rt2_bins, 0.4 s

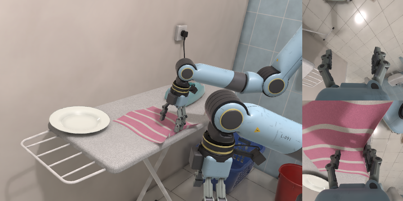R 496 -274 904, 8 -9 -99, -69 71 -12, 68. L 501 241 977, 0 0 -100, 0 100 0, 104. Camera 705 738 1426, -11 -91 -39, -99 7 12

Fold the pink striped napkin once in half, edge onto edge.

0 120 136 127 133 133 128 183 128 128 128 128 128 128 0
